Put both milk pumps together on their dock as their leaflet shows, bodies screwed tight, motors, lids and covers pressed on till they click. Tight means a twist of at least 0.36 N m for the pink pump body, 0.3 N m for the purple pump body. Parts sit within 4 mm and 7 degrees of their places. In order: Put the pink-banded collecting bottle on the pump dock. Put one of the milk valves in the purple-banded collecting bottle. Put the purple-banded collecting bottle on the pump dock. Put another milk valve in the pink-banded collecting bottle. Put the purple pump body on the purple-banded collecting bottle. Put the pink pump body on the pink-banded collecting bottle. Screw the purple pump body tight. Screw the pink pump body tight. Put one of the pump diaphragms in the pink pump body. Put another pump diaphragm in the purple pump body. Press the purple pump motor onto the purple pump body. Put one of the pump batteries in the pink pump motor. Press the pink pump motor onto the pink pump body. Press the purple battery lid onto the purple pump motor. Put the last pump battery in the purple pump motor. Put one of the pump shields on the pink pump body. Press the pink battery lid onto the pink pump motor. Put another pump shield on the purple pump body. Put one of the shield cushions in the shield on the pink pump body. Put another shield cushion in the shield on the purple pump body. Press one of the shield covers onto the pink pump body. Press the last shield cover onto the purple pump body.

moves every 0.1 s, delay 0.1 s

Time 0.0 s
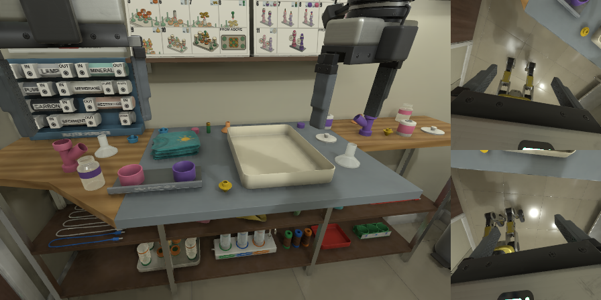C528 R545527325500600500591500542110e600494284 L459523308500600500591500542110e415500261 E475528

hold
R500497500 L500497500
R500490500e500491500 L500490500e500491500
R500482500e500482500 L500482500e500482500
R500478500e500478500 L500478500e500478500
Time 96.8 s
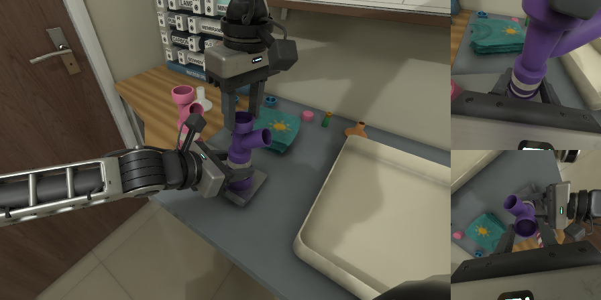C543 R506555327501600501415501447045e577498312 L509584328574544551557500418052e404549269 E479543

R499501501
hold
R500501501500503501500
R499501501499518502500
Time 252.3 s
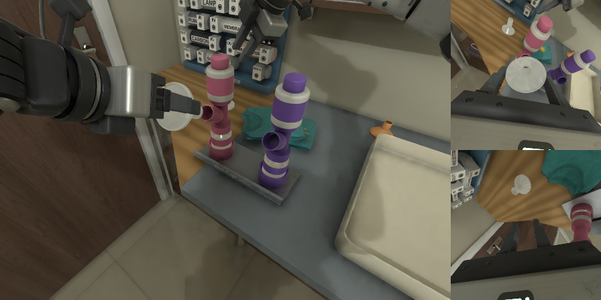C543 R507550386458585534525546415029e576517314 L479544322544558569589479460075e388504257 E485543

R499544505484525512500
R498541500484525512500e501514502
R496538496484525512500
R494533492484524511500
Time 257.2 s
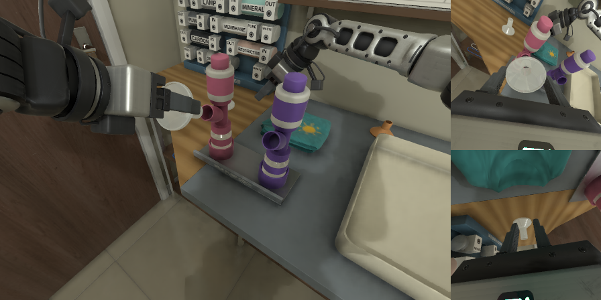C543 R524576390451583526452500412029e585529311 L479544322544558569589479460075e388504257 E485543

B507500519
R499501500 B515500537
L498501501 B521501550
R498501501 B522501554
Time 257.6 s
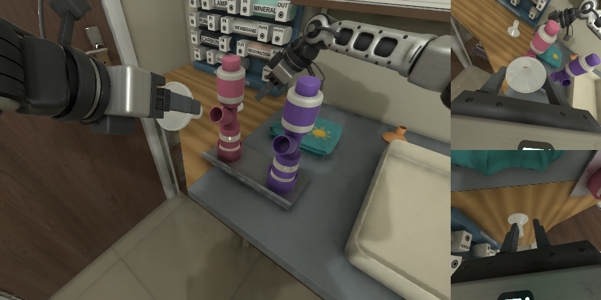C543 R524576390451583527452500412029e583529315 L479544322544558569589479460075e387504256 E485543

B520501549
B514501537
B507500518
R502499499 L501499499
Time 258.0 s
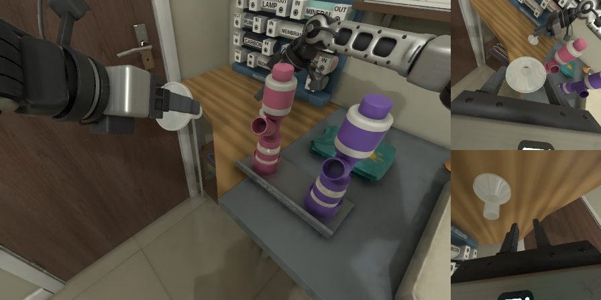C543 R524576389451583526452500412029e585529312 L479544322545558568589478460075e388504257 E485543

R503499499 L502499499
hold
hold
hold
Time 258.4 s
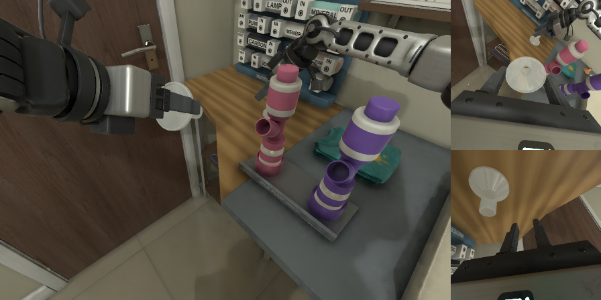C543 R524576389451583526452500412029e586529311 L479544322544558569589479460075e388504257 E485543

hold
R504498498504495496522
R508495495509490492500
R511492496513485489500
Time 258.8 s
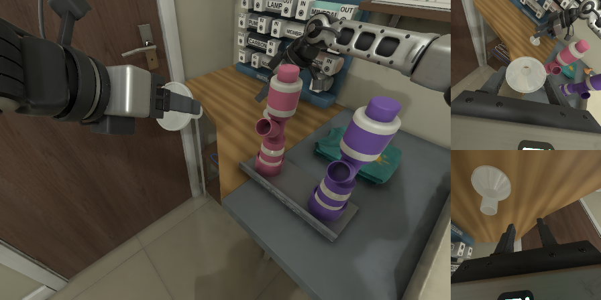C543 R526575388454584528459508409051e588528310 L479544322544558569589478460075e388504257 E485543

R512492499515481486500
R512494502515479483500
R510494505515478482500
R509495506514478482500
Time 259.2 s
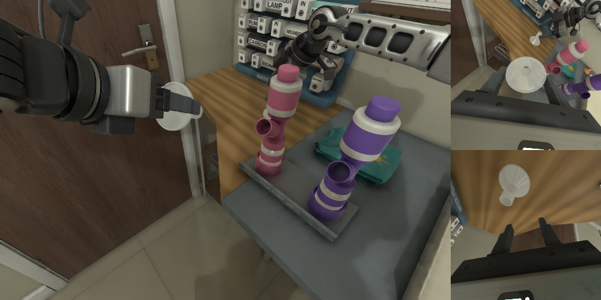C543 R531572389465586536494536407051e590525309 L479544322544558569589479460075e388504257 E485543

R508496506514478481500
R508497506513478481500
R507498505512478481500
R506499505511478480500
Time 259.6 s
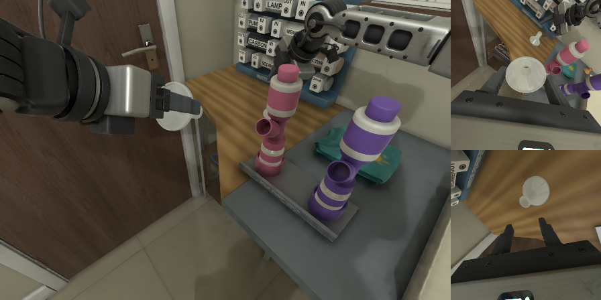C543 R535570392477587543537549421051e589524309 L479544322544558569589479460075e388504257 E485543

R505499504510479479500
R505500503508479478500
R505501503507478478500
R505501502507478478500e496491501
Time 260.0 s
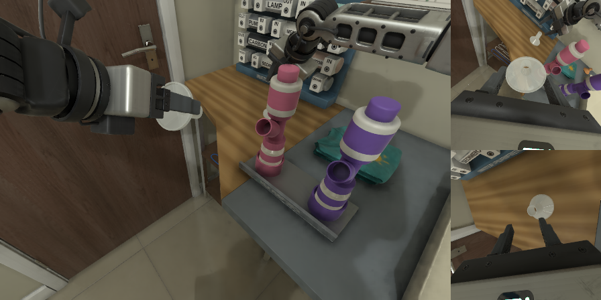C543 R537570393490586549575539447051e588522310 L479544322544558569589479460075e388504257 E485543

R504502501506479478500e496492501
R504502501505479477500
R504503500504480478500
R503503499502484482500
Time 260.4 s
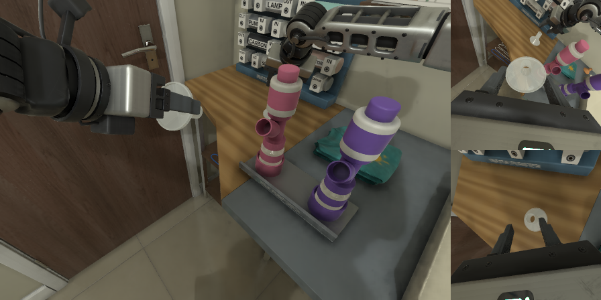C543 R539571394502583555597512477051e586519310 L479544322544558569589479460075e388504257 E485543

R501502500502489487500
R500501500501494493500
hold
hold
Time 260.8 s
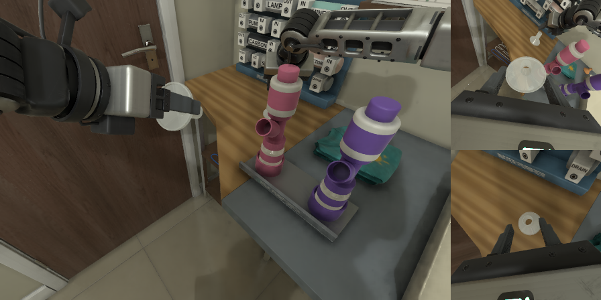C543 R539572394507582557599500488051e585519311 L479544322544558569589479460075e388504257 E485543

hold
R501505505 L507500501
R503511509 L515500503500499500500
R503516511 L522500505
R503519509 L525500505501499500500
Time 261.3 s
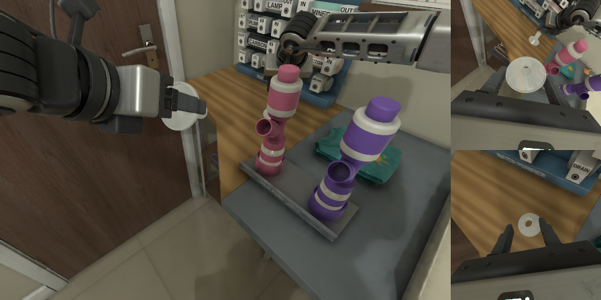C543 R540575396507582557599500488051e583521312 L483544323544558569590479461075e393503262 E485543

R501520505 L522500504501499500500
R500519501 L516499504
R500513500 L509499502
R500509500500500499460
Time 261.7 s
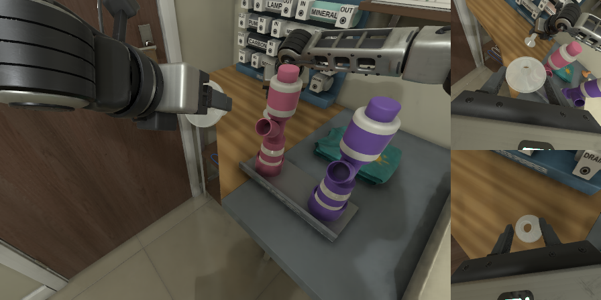C543 R540583398507582557599500488051e582524313 L492544325543557570590479462075e399502268 E485543

R500504500500500500460
R500501500500500500460
R501500500500500500474
hold
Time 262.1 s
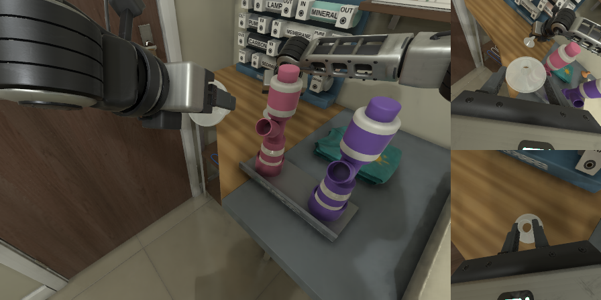C543 R540585398507582557599500488026e582525313 L492544325543557570590479462075e399502268 E485543

hold
hold
R500495499
R499488497
R498478492
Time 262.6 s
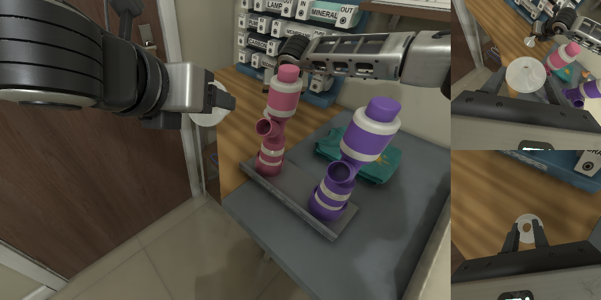C543 R540582398507582557599500488026e583524312 L492544325543557570590479462075e399502268 E485543

R499471488
R501464487500497500500
R504459487500493500500
R506457489499488500500
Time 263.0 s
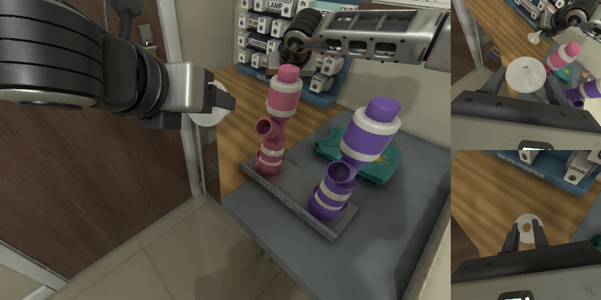C543 R541567392504582557600500493026e589518308 L492544325543557570590479462075e399502268 E485543

R506457492499483500500e517486486
R503464493500483500500
R500473493501487500500
R499486495500493500500
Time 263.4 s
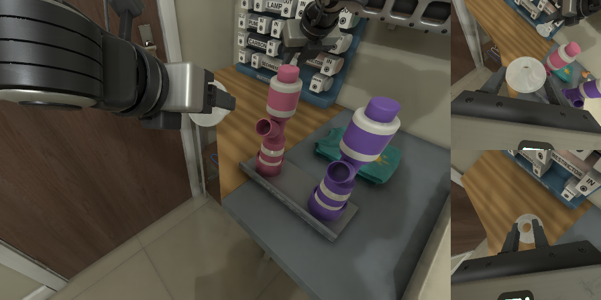C543 R542551388491582557599500516026e595513303 L492544325543557570590479462075e399502268 E485543

R500496498500497500500
R500500501
hold
B499500499
B491500491
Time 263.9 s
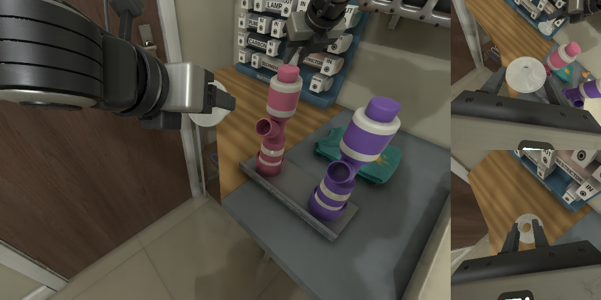C543 R542550388489582557598500519026e595513303 L492544325543557570590479462075e399502268 E485543

B477500476
R503498498 B463501460
L502499497 B452502448
B446503443
